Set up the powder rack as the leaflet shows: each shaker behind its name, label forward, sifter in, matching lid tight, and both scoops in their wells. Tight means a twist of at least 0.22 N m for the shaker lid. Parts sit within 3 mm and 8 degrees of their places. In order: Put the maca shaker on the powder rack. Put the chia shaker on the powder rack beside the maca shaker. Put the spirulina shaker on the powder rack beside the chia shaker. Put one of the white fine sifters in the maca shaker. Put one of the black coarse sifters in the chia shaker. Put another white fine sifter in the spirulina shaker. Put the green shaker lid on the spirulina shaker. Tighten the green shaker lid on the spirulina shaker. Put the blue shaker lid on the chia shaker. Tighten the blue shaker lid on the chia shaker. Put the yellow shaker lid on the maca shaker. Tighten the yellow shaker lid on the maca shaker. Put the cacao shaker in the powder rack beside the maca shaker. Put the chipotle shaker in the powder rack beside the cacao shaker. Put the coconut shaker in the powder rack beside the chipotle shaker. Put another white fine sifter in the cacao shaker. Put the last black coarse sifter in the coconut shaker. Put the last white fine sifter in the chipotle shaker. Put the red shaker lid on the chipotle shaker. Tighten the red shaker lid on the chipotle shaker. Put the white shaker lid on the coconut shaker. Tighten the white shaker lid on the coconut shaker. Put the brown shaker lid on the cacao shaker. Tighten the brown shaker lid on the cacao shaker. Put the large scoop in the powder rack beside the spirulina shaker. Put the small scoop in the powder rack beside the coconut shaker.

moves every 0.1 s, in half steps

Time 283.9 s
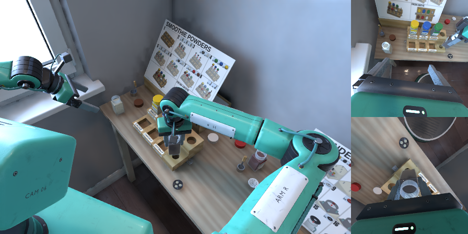C549 R502675368500600500401500487046e578613317 L428643393553579533553500415110e309597350

R478498519500462500500
R479498521502464501500
R479496521502464501500
R481496520500464500500
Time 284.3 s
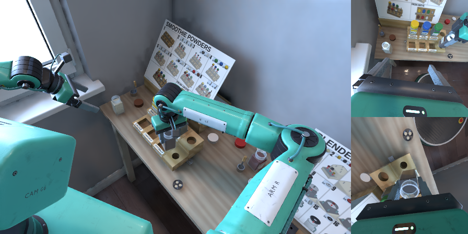C549 R496675374499600500410500456046e573613322 L428643393553579533553500415110e309597350

R478496519500464500500
R479496523502464499500
R479498523502462499500
R481498522500462500500
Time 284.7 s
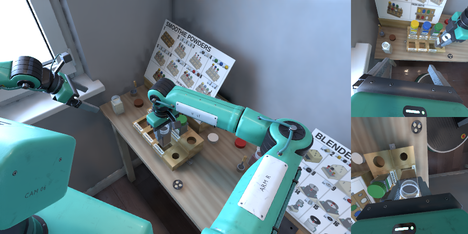C549 R491675379500600500427500432046e568613326 L428643393553579533553500415110e309597350

R482498524500464500500
R482498526500464500500
R481500526501464502500
R481498526502464501500
